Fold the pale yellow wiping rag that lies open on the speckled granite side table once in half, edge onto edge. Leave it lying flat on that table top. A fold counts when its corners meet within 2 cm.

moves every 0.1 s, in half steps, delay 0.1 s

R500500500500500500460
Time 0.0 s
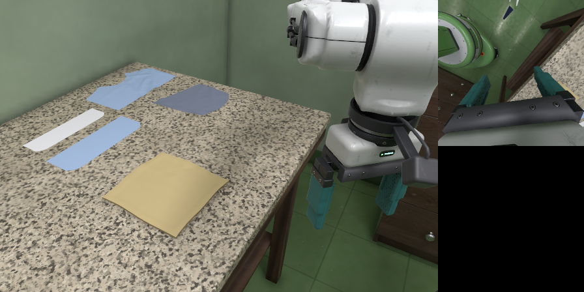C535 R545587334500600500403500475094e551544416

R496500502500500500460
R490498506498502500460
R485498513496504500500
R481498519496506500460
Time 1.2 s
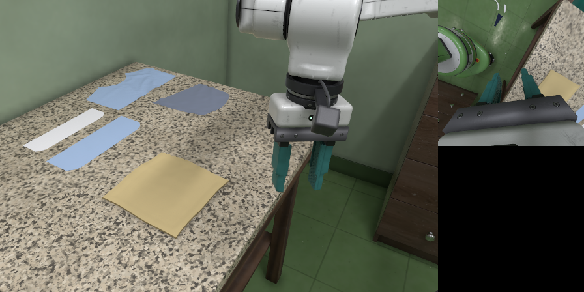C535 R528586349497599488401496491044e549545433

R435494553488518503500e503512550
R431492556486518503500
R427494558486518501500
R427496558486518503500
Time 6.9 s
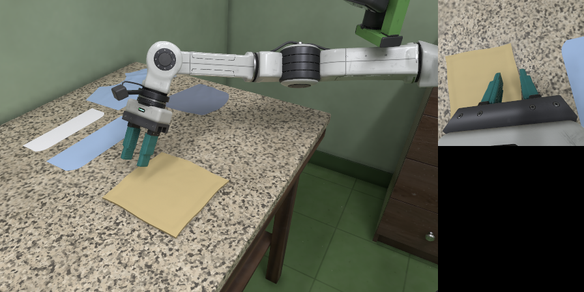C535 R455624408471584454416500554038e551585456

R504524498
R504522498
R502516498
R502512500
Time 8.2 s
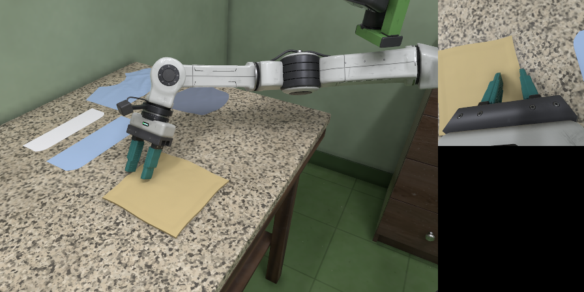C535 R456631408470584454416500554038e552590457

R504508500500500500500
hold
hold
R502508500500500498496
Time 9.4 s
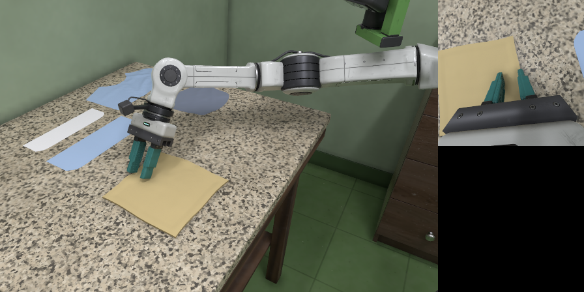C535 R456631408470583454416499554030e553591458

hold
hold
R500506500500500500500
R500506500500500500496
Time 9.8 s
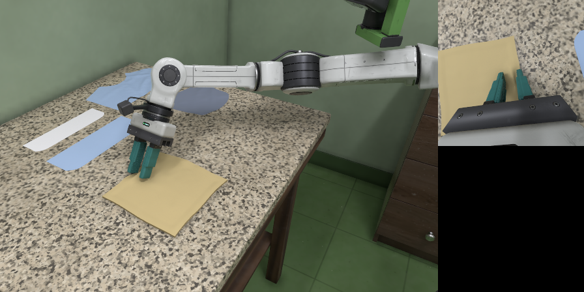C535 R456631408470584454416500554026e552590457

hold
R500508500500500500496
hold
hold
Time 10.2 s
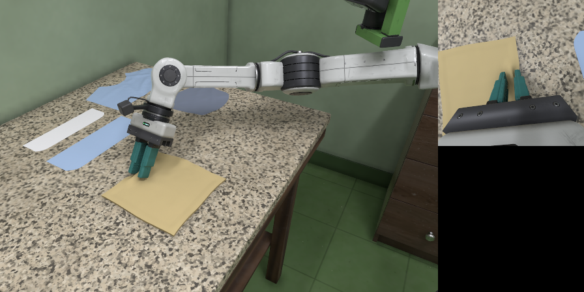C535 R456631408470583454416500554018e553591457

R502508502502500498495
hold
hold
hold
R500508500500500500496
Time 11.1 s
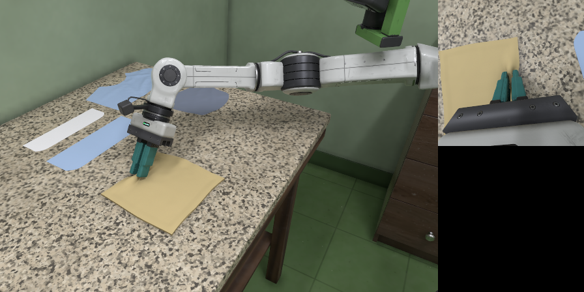C535 R456631408470583454416500554011e553591457

hold
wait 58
R502504500
R504500498
R504494498
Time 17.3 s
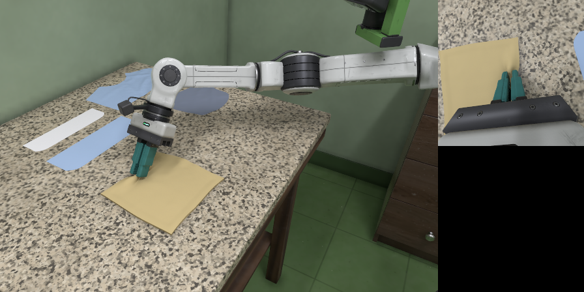C535 R456631408470584454416499554009e553591458

R504488498
R506480496502500502500
R508476494502500504500
R510472494502500504500
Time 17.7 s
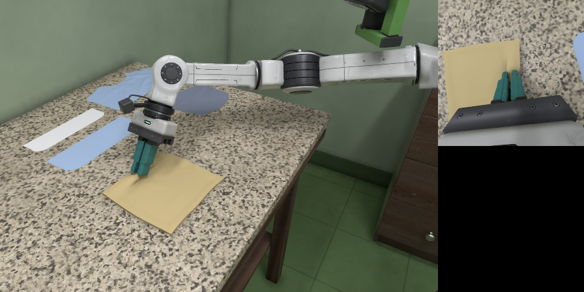C535 R457629407470584455416498554009e553590459

R510472494502500506500
R514470493504500508500
R516470493506500508500
R519470489506500510500
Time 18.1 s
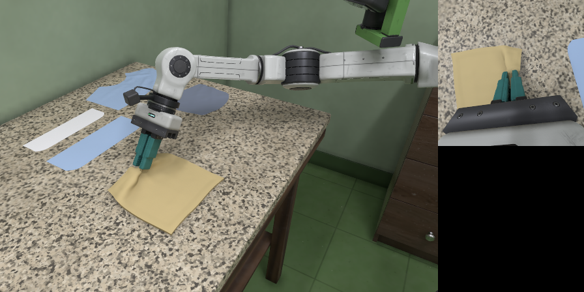C535 R459623406466583457416493554008e554590463

R521474487507500512500
R521478485507500512500
R521482485506500510500
R521486487506498510500
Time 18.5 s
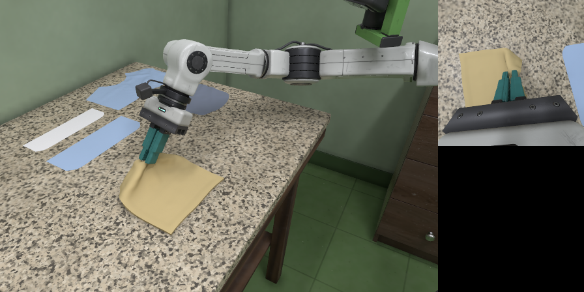C535 R463617403459582461417484553007e556589468

R519488489506498510500e507504514
R517490489506500508500e504504508
R514492491504500506500
R510494496504500506495
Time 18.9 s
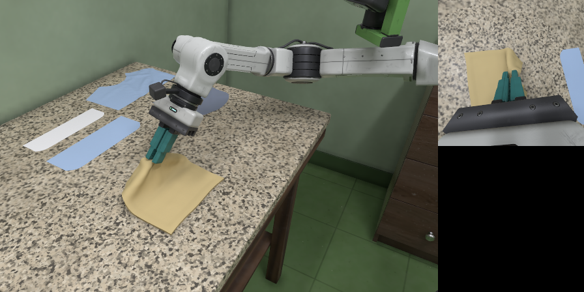C535 R468615400453581465418476552006e557589471

R508496496
hold
hold
hold
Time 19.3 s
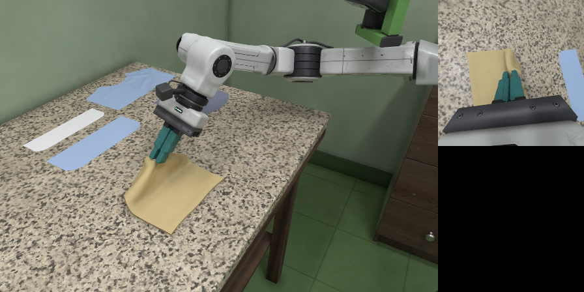C535 R469614399451581466419472552006e557589472

hold
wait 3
R504498498502500502500
R508498496502500504500
R512500491502500506500
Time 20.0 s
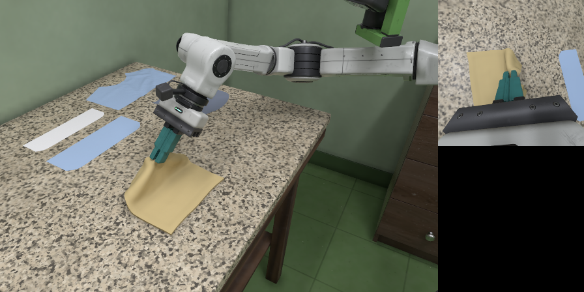C535 R469614399451581467419472551004e557589472

R513502489504500508500
R517502487506500510500
R521504487507500512500
R523506487507500512500
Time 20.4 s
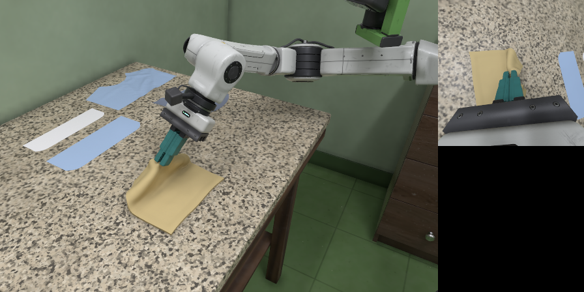C535 R472614397447579469420467551004e558590474

R523508487509500512500
R523512487509500512500
R521514487506500510500
R517514489506500508500
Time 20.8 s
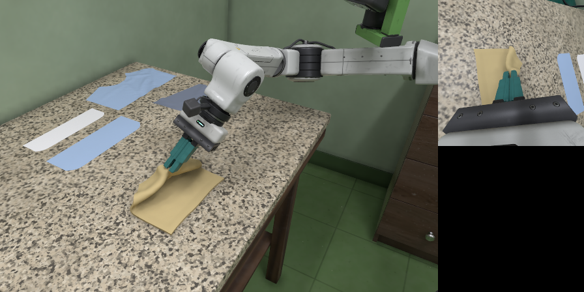C535 R477616394440575474424456548004e559591476

R514512491504500508500
R510508494504502506500
R508506496502502504500
R504502496502500502500
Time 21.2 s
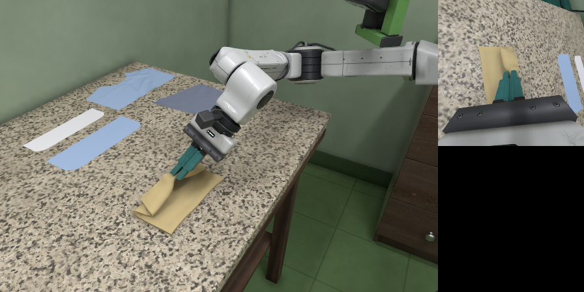C535 R480619392436573476427451547004e560592476

R502500500
R500498500
hold
hold
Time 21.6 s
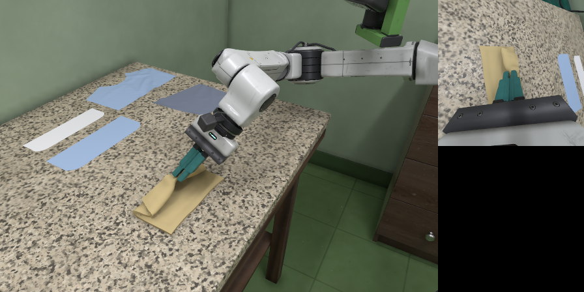C535 R481619392435573477427450547004e560592476

hold
R500500500500500502500
hold
R502502498500500498500
R506504496498500496500
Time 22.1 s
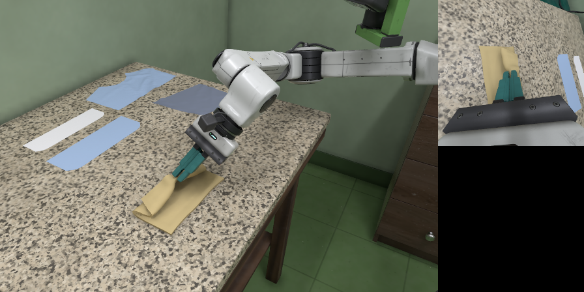C535 R481619392435572477427450547004e560592476

R508506496496500496500
R510510496496500494500
R512512493494500490500
R512516491493500488500
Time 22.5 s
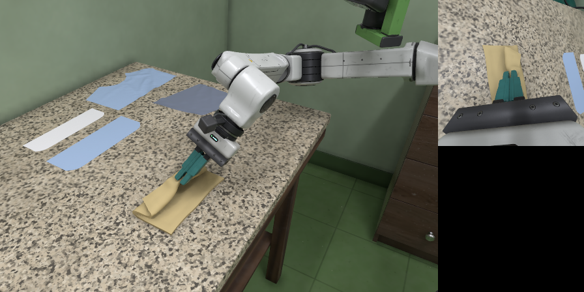C535 R482621391437574475426453548004e560593476

R512518493491500486500
R510520494489500485500
R508520496489500483500
R506520496489500483500
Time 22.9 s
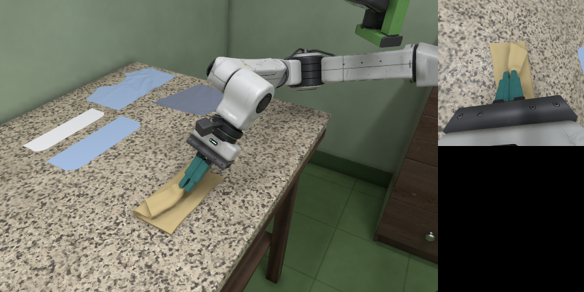C535 R485625390445578470422464551004e560596475

R504518498489500483500
R502514498491500486500
R502508498494498490500
R502506498496500492500
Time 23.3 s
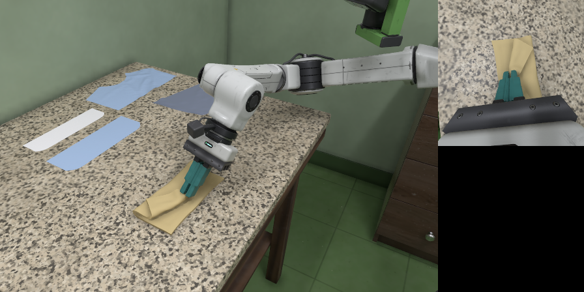C535 R485628389455582464418478553004e561599474

R500502500498500496500
R500502500
hold
hold
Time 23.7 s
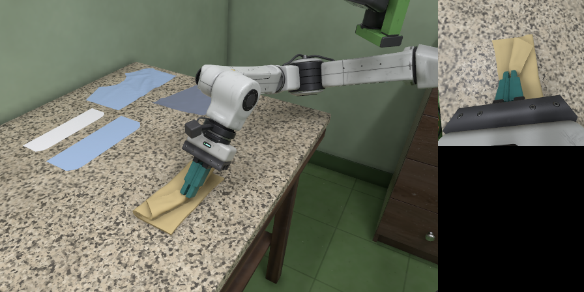C535 R485629389457582463417481553004e561600474

hold
hold
hold
hold
R500500500500500500514
R500500500500500500508
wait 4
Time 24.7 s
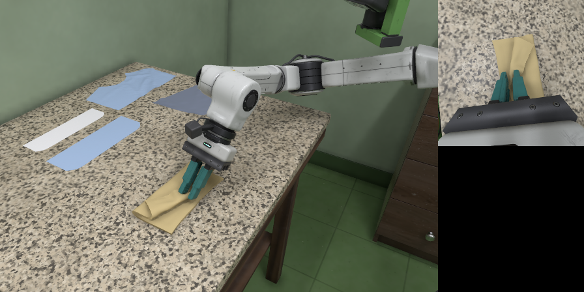C535 R485629389457582463417480553014e561600474

R500498498500500500505
R502498498498500498500
R504498496498500496510
R506500496498500496500
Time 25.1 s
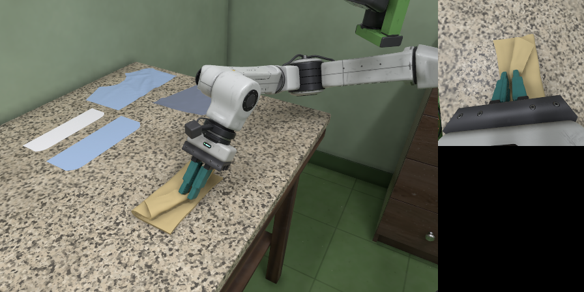C535 R485629389457582462417481553012e561600474

R508498496498500496500
R508498496498500496500
R506498496498500496500
R504500496498500498500
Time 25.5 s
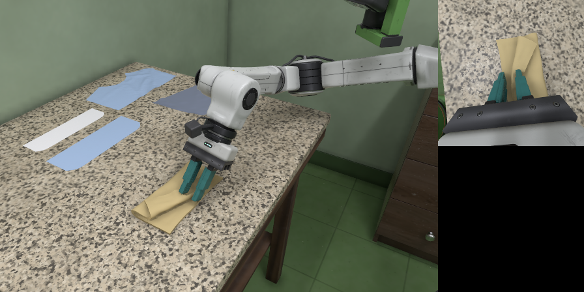C535 R487629388459583461417484553022e561600473

hold
hold
hold
R502500500500500498500
R502500500498500498500
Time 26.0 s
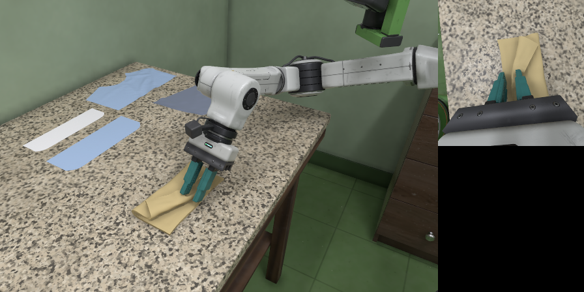C535 R487629387461583460417486553022e561600473

R502500498498500496500
R504502496498500496500
R506502492496500494500
R508502492496500494500
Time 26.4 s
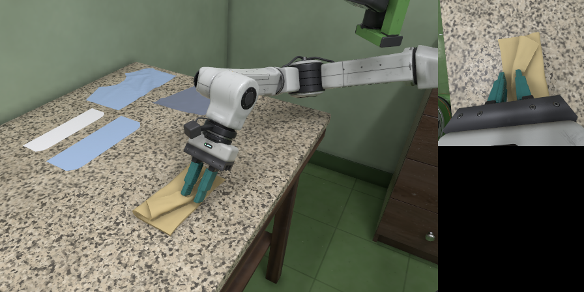C535 R488629387463583459416489554022e561600473

R508500492498500494500
R507500490498500496500
R509500490498500496500
R511500487
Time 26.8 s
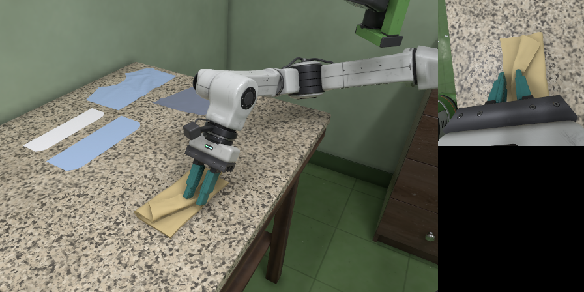C535 R489629385466584457416493554022e561601472

R511500485
R511500485
R511500483
R511500483
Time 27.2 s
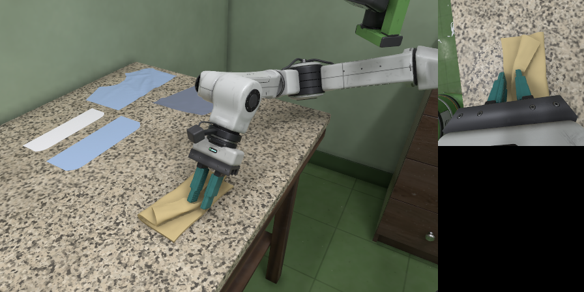C535 R491629382466584457416494554022e560601471

R513500483
R513498483
R513496483e500508492
R513494483e500506492
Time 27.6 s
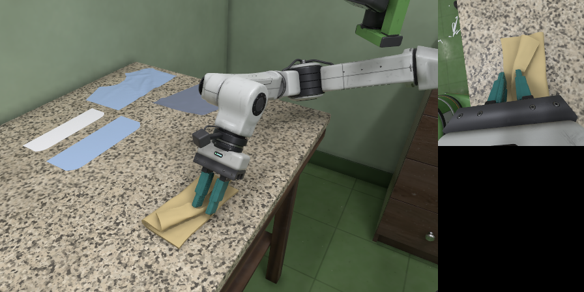C535 R494629379466584457416494554022e560601470

R513492485500500502500
R511490485
R509488488502500504500
R509486490502500504500
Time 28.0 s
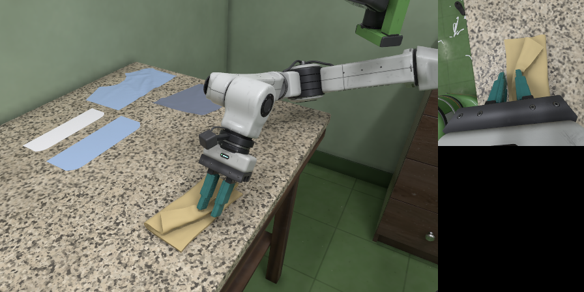C535 R497628376466584457416493554022e559601468

R508486492502500504500
R506486494502500504500
R506486494502500504500
R506486496502500504500
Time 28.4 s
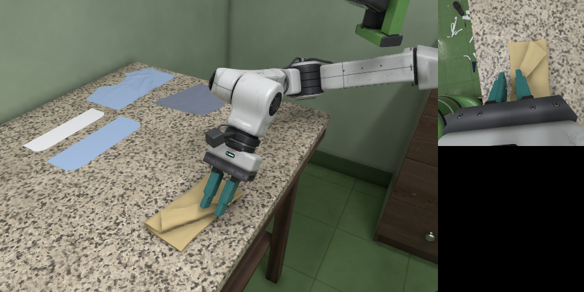C535 R498625374463583459416489554022e558599468

R504488496
R504490498502500502500
R502490498502500502500
R502492498
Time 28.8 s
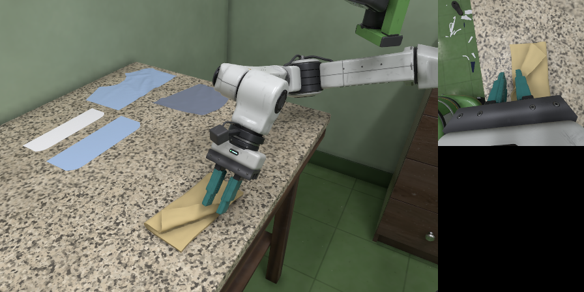C535 R499623373461583460416487554022e558598467

R502494498
R502496500500500502500
hold
hold
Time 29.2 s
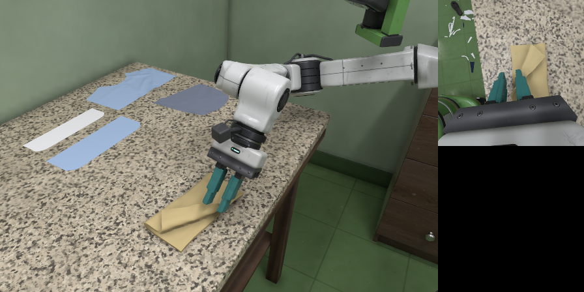C535 R500621373461583460417486553022e557597467

hold
R500498500502502498484
R498496502502506496500
R496496502502510496500
R494496504502512494500
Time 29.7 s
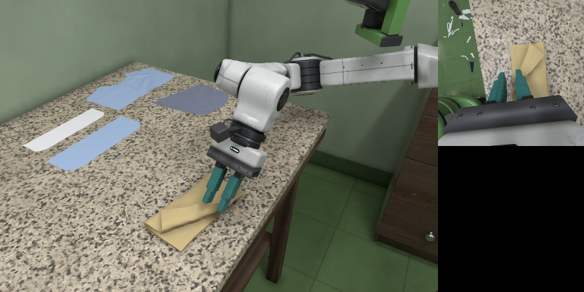C535 R499621373461584462418487556022e557596467

R492496506502516492500
R490496508502518492500
R488494509501522490500
R488494509503526488500
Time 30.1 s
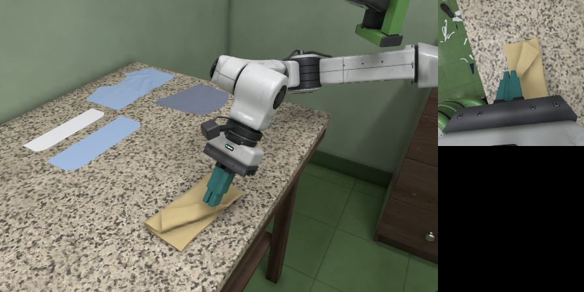C535 R498620374461586467424490564002e556593465

R488494509503528488500
R487494513503528488500
R483496515503530486500
R481498515503530486500
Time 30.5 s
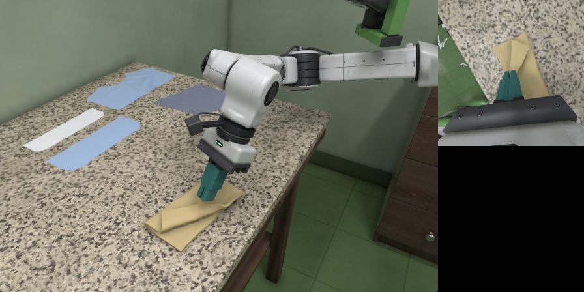C535 R495619377464591477439496579002e553589461

R481500515503530486500
R481504515503530486500
R481506515503528486500
R481508513503526488500
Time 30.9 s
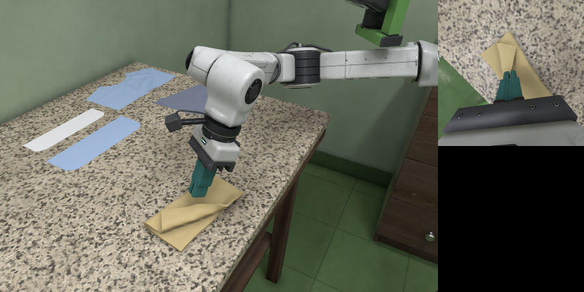C535 R490620380470595487458499591002e551586456

R481510513503524490500
R484514509504520492500
R486516509502516492500
R490518504502514494500
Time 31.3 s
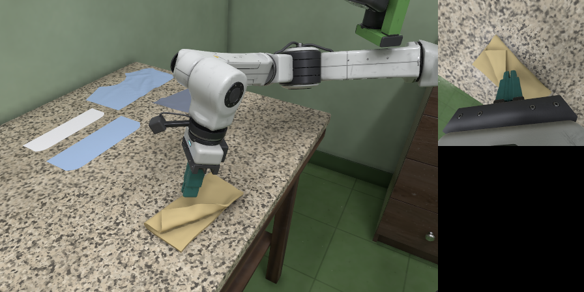C535 R486622383476597493473500596002e550584451

R494516502502510496500
R496516500502508498500
R496514500
R498512498
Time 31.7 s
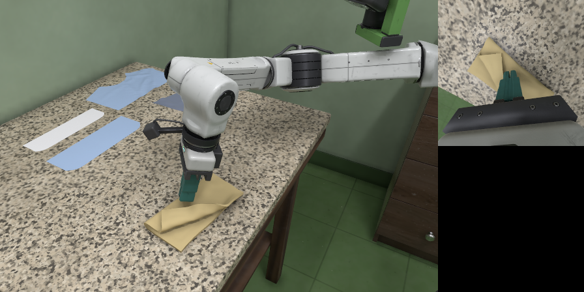C535 R485626383479598496480500598002e550584448

R500510498
R500510498e502514496
R500508500
hold
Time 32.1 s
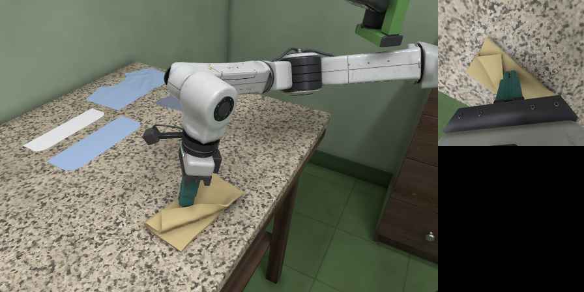C535 R485628383479598496480500598002e550586447

R500502502
hold
R500500500
hold
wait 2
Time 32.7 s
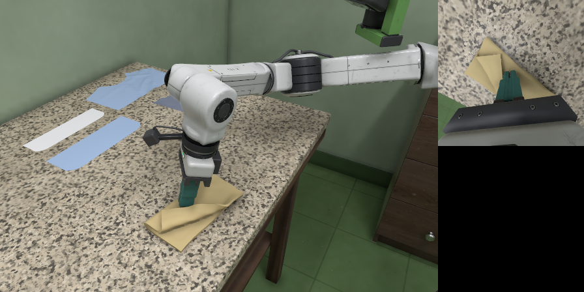C535 R485629383479598496480500598002e550587447

R502498498
R502498496
R504500492
R503500490
R503498488
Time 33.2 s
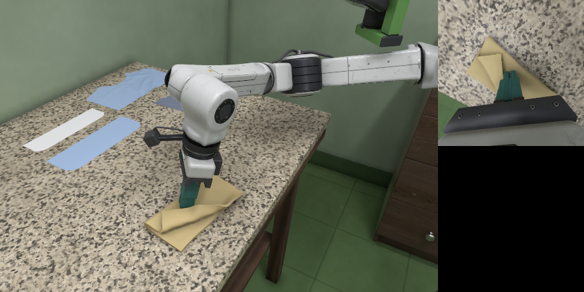C535 R485629382479598496480500598002e550587447

R503498488
R505498486
R505498484
R505498482
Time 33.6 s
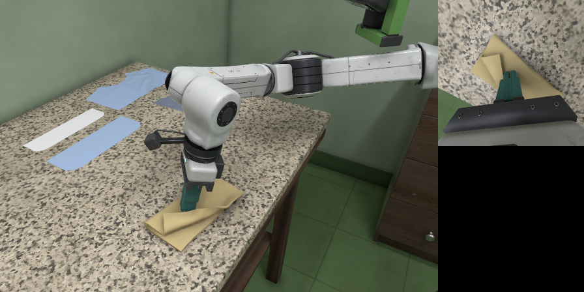C535 R486629379479598496480500598002e550586445

R503498482
R503498484
R505498486
R505498488
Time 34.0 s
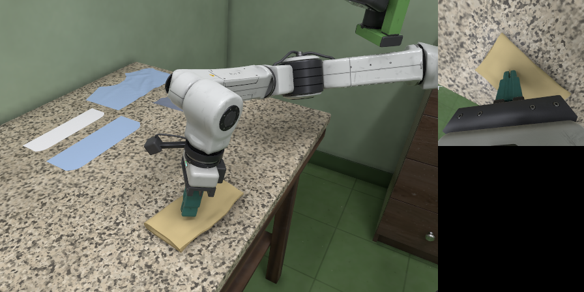C535 R487628376479598496480500598002e549586442

R503498490
R502500494
R502500496
hold
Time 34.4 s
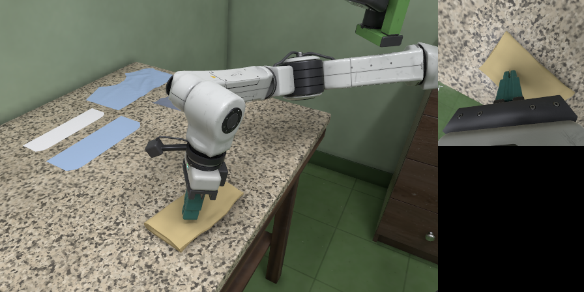C535 R487628373479598496480500598002e549586441

hold
hold
R502494498
R504488496
R506478494498500502500
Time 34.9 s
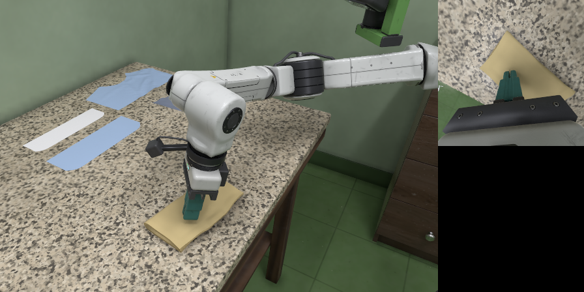C535 R488628373479598496480500598002e549586441

R508472494498500504528
R510466492
R513464489500500504540
R517458485498500506540
